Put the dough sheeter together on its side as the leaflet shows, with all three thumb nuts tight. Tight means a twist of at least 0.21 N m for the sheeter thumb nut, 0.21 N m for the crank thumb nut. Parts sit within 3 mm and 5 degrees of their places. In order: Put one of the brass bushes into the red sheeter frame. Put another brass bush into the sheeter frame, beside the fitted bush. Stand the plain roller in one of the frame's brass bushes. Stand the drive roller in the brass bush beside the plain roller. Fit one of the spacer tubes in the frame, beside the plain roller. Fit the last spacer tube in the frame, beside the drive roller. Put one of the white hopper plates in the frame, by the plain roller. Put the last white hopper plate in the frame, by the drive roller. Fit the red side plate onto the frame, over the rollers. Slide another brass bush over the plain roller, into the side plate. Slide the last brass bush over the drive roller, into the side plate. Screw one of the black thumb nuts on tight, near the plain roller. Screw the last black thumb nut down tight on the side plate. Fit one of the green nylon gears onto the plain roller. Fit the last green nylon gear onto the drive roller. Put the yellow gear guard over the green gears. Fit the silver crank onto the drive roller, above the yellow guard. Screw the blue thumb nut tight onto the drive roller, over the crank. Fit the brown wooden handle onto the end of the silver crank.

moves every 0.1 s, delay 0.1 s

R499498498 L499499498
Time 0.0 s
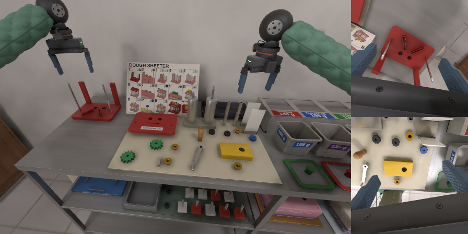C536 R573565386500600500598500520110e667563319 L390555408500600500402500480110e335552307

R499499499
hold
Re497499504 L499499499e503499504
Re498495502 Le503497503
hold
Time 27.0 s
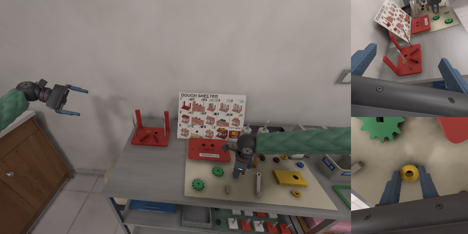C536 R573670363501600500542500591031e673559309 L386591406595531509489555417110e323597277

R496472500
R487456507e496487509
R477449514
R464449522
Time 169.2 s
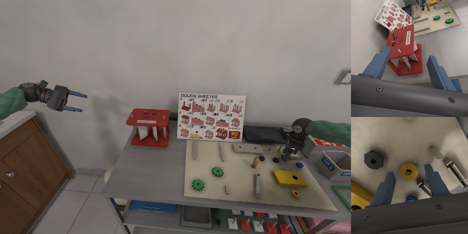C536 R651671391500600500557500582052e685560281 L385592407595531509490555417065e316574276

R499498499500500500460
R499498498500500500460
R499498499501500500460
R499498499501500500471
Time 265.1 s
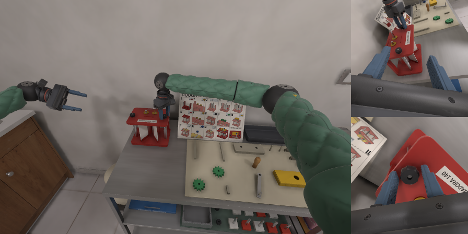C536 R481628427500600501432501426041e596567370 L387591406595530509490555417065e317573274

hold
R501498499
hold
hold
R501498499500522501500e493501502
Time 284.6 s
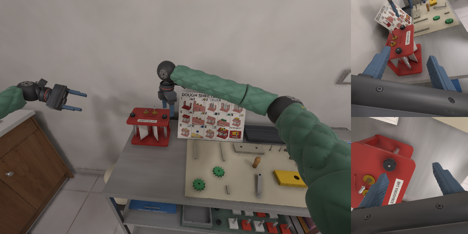C536 R488610413500600501552501414078e605577366 L387591405595530509490555417065e317573274

R527516455499460500500
R527521454499460500500
R526525454499461500500
R527529454499461500500
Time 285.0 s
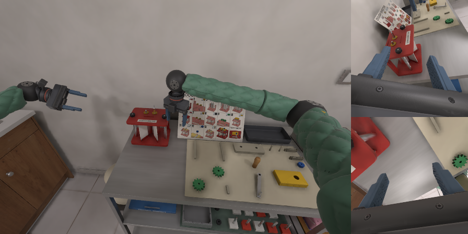C536 R499616395500600501590501456078e619578359 L386591406595530509490555417065e317574275

R527533454500461500500e530510479
R527536453500461500500e527508479
R526537454500461499500
R526539456499461499500
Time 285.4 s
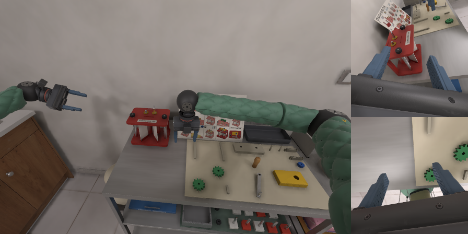C536 R509629376499600501599501512078e633582350 L386591406595530509490555417065e316574275

R526543456499461500500
R525545458499464500500
R521546464500469500500
R516543473500476500500e510512486
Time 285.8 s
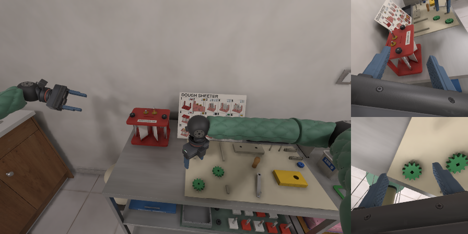C536 R519647358500600500578500562078e645587339 L386591406595530509490555417065e316574275

R511536481500484500500e504509492
R507527489500491500500
R504518495500496500500
R502511497
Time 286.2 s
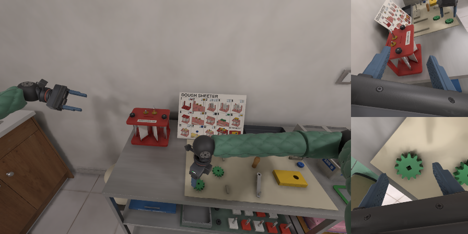C536 R524663351500600500560500580078e648591335 L386591406595530509490555417065e316574276

R501505498
R501501498
R501500499
hold
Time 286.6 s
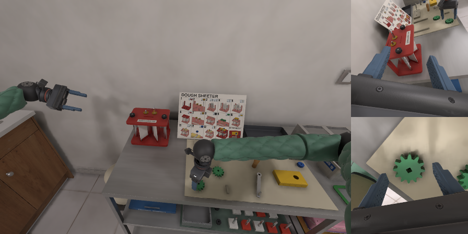C536 R524666350500600500559500581078e648592334 L386591406595530509490555417065e316574276

hold
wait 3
R500499499
hold
hold
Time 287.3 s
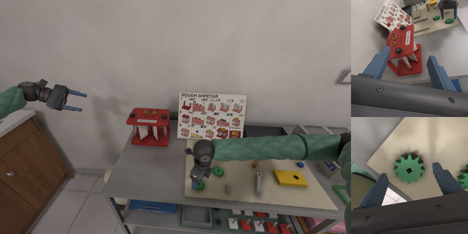C536 R524666350500600500559500581078e648592334 L386591406595530509490555417065e316574276

hold
R501503499
R502509498
R502513497
R502513498
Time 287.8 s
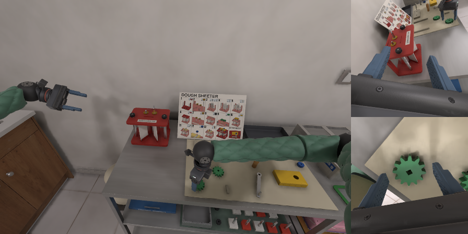C536 R524669350500600500559500581078e648593334 L386591406595530509490555417065e316574276

R501509499
hold
R501500499500500500460
R501499499500500500460
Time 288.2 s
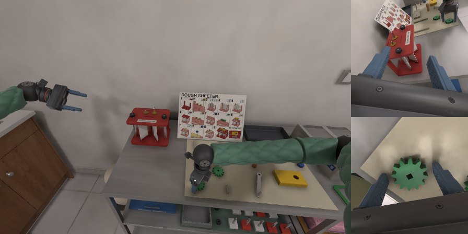C536 R524672349500600500559500581078e648595333 L386591406595530509490555417065e316574276

R501499499500500500460
R501499500500500500460
R501499500500500500490
R501499499500500500490
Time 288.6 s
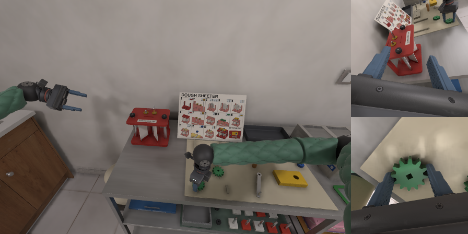C536 R524672349500600500559500581058e648595333 L386591406595530509490555417065e316574276

R501499499500500500490
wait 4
R500487500
R499474502500499500500
R492459510500498500500
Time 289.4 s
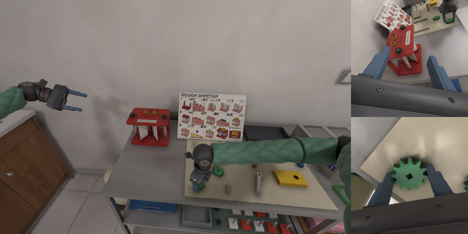C536 R524671349500600500559500581058e648594333 L386591406595530509490555417065e316574276

R485452518500497500500
R477448528500495500500e477483528
R472449534500494500500e469481533
R468454538500493500500
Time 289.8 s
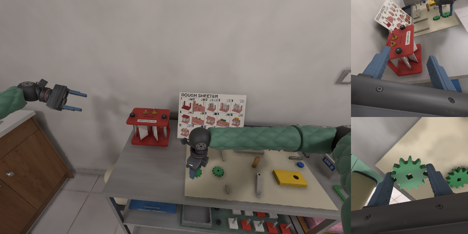C536 R519653357500600500555500583058e643588340 L386591406595530509490555417065e316574276

R467458540500493500500
R467460542500493500500
R466460543500493500500
R465461544501492500500
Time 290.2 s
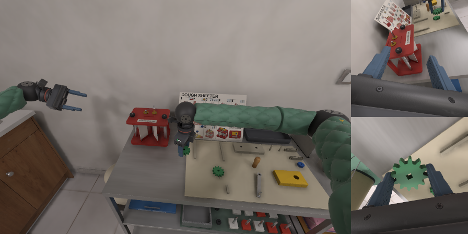C536 R505635374500600499547500588058e630581352 L386591406595530509490555417065e317574275

R464463545501492500500e455484528
R464464545501493500500e454483526
R463464546501492500500e450484525
R465468543501492500500e450485522
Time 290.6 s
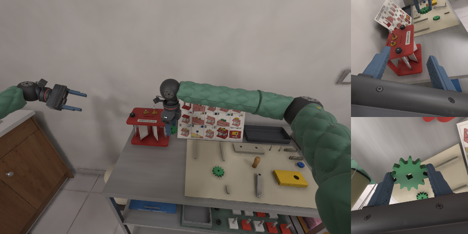C536 R490619393501600499537500593058e612574364 L386591406595530509490555417065e317574275

R466470544501492501500e452486519
R464472546501492501500e448485518
R464476547501492500500e445487516
R462482549501492500500e439488515
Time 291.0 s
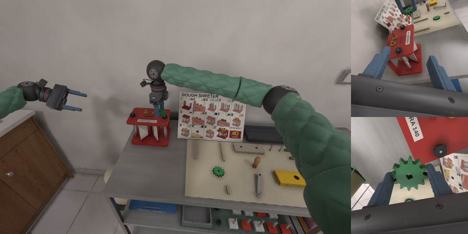C536 R474607411500600499525501597058e594567371 L387591406595530509490555417065e317573275

R463491550501492500500e438492512
R465508548501492500500e440501508
R470522542501493501500e444509505
R480532529501495501500e457516502
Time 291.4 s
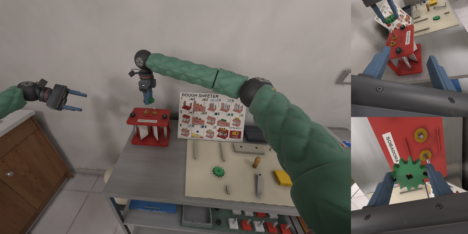C536 R459604432501600499514501599058e572562376 L387591406595530509490555417065e317573274

R492532515e473518500
R499529504502499500500e484517499
R500523499
R500514498
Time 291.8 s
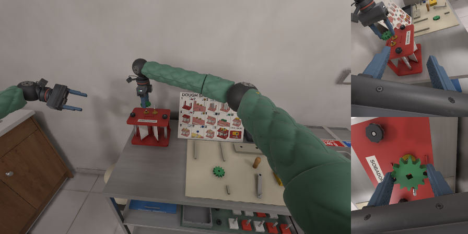C536 R453617440500600500509500600058e563568376 L387591405595530509490555417065e317573274

R500509498
R500504499
R500502499
R501500499
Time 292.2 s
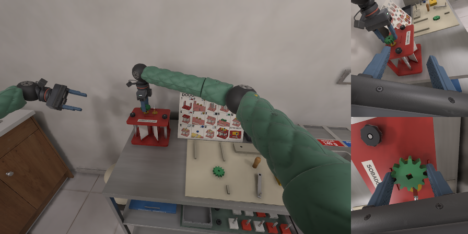C536 R452622440501600500509500600058e562570376 L387591405595530509490555417065e317573274

hold
hold
hold
hold
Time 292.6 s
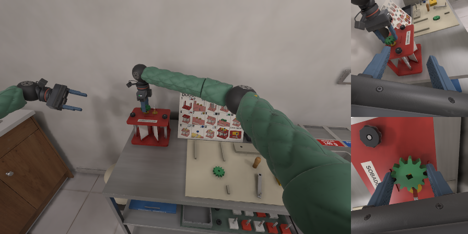C536 R452622440500600500509500600058e563570376 L387591405595530509490555417065e317573274

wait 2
R502499498499500500500
R502501497
R502503498
R502504499
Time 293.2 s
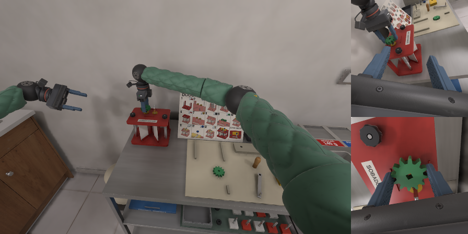C536 R452623440501600499509501600058e562571376 L387591405595530509490555417065e317573274

R501504499
R501504499
R501504499
R501504499
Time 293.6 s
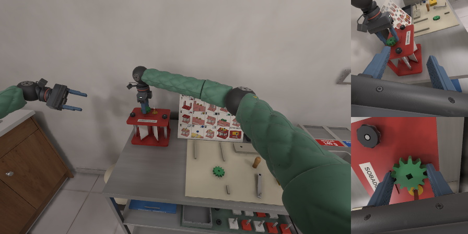C536 R452625440501600499509501600058e562572375 L387591405595530509490555417065e317573274

R501504499
R501504499
hold
hold
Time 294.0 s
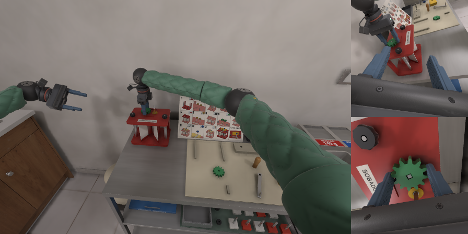C536 R452627440501600499509501600058e562573375 L387591405595530509490555417065e317573274

R502499498500500501514
R502499498500500501511
hold
R501499499
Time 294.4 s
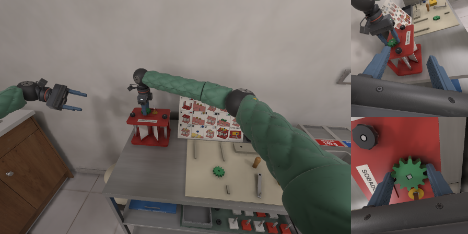C536 R452627440500600499509501600061e563573375 L387591405595530509490555417065e317573274

hold
hold
R501487499
R503474497500500500510
R510459493500497500500
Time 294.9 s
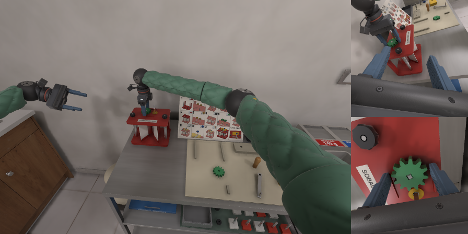C536 R452626440500600499509501600069e563573375 L387591405595530509490555417065e317573274

R520452486500494500500e513480501
R534458477500489500500
R546472468500485500500
R551490462500483500500
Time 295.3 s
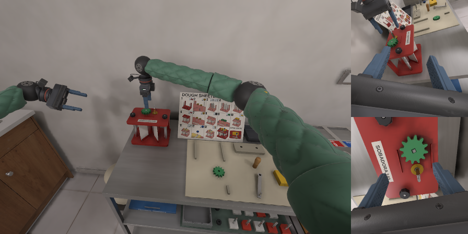C536 R460610434500600500500500600079e573565375 L387591405595530509490555417065e317573274

R551503461499483500500
R552513460499482500500e550510486
R553517460499482500500
R553519461499483499500
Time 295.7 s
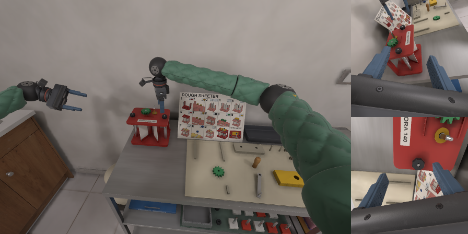C536 R480609419500600500475500597079e597567370 L387591406595530509490555417065e317573275

R552520463499483499500
R552523463499483500500
R551527463499483500500
R550528464500483500500e544509472
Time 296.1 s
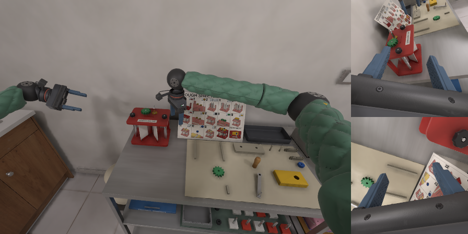C536 R501618404500600500453500588079e620571360 L386591406595530509490555417065e317573275

R549529464500483500500e543507470
R549528465500484500500e541508468
R549529465499484500500e540507466
R549529465499484500500
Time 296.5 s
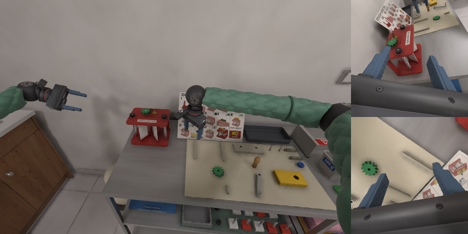C536 R521630390500600501433499574079e640574346 L386591406595530509490555417065e316574275

R549532465500484500500
R547536466500485500500
R543539469500487500500
R536543474499489500500
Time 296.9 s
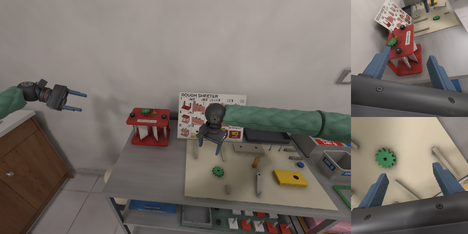C536 R540644376500600501418499557079e657575329 L386591406595530509490555417065e316574275

R526541480499491500500
R516533488500494500500
R509524493
R503515497500499500500e497503504
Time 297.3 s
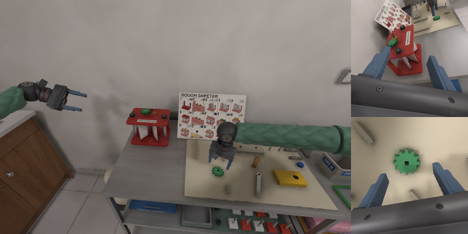C536 R551660368500600500411500546079e665578319 L386591406595531509490555417065e316574276

R501507498
R500503498
R500501498
R500500499
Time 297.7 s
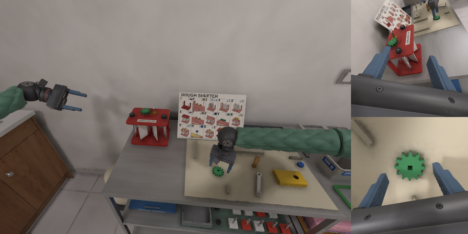C536 R553665367500600500411500545079e665578318 L386591406595530509490555417065e316574276

hold
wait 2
R501499499
R501500499
R500506499501499500500
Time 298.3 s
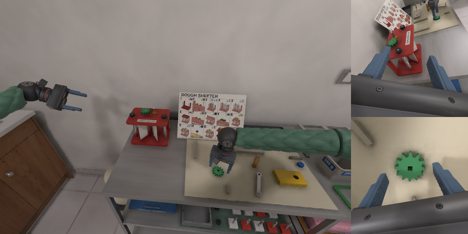C536 R553665367500600500411500545079e665578318 L386591406595531509490555417065e316574276

R499512499
R499515499
R500514500
R500508500
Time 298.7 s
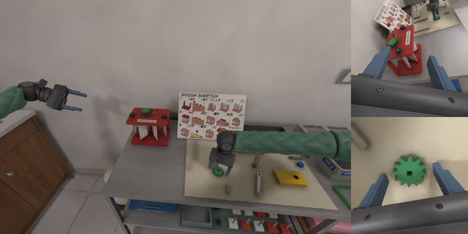C536 R552671367500600500410500544079e664580319 L386591406595531509490555417065e316574276

R500502499500500500460
R500499499500500499460
R501498499500500499460
R500498499500500500460
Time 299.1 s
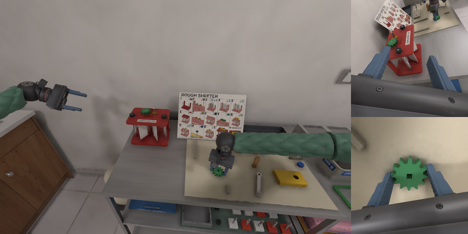C536 R552672368501600500410500544058e664581320 L386591406595531509490555417065e316574276

R500499499500500501490
R500499499501500500490
R501499499501500500490
hold
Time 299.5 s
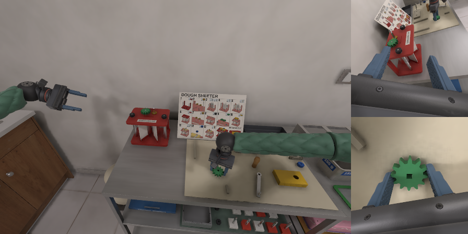C536 R552672367500600501410500544058e664581319 L386591406595531509490555417065e316574276

hold
hold
hold
R500486500
R498472501
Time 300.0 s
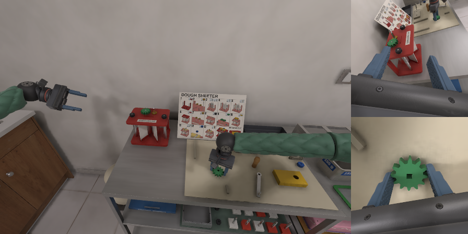C536 R552672367500600501410500544058e664581319 L386591406595531509490555417065e316574276

R490457507500503500500
R481449514499506500500
R471447523499509500500e476492533
R466451529500510500500
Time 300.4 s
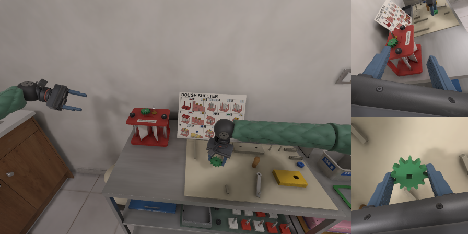C536 R547654372500600501413500549058e662578322 L386591406595531509490555417065e316574276

R462454533500512500500
R461455535500513500500
R460459533500513500500
R457459533500513500500
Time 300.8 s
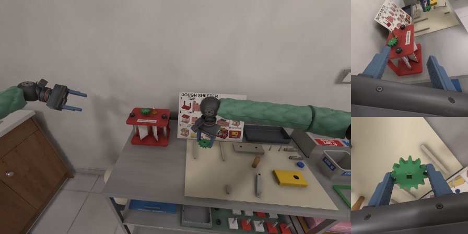C536 R531635386500600500423500564058e651575337 L386591406595530509490555417065e316574275

R456461534500513500500e452491541
R455462536501514500500
R456463536501514500500
R456464536500514500500
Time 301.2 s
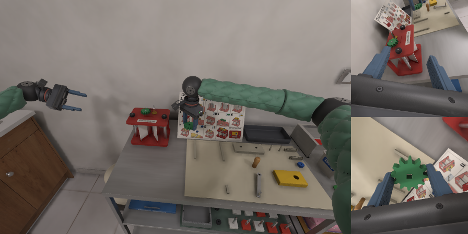C536 R513620400500600500437500577058e633571352 L386591406595530509490555417065e316574275

R455464538500514500500
R456468537501514500500
R453472538501515500500e440488527
R450476539501515501500e434487526
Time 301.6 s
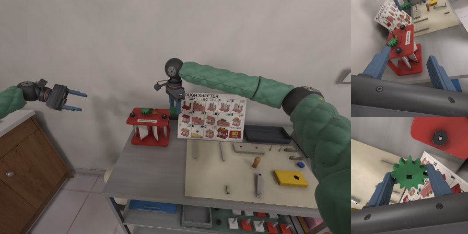C536 R494606416501600499454501589058e612566364 L386591406595530509490555417065e317573275

R448486540501516500500
R451497538501515500500
R460508532501513500500
R472515524501509501500
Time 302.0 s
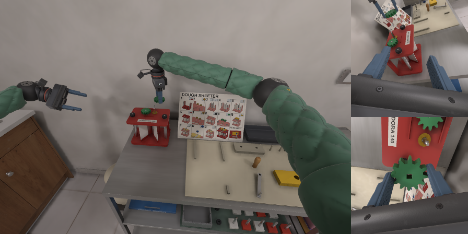C536 R472602432501600499474502597058e587562373 L387591406595530509490555417065e317573274

R484520515501506501500
R491520508501504501500
R497515503
R499511501
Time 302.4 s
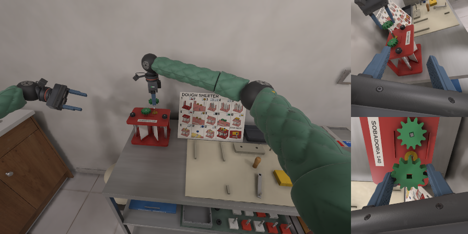C536 R465610438500600499483501598058e576565375 L387591405595530509490555417065e317573274

R500506500
hold
R501500499
hold
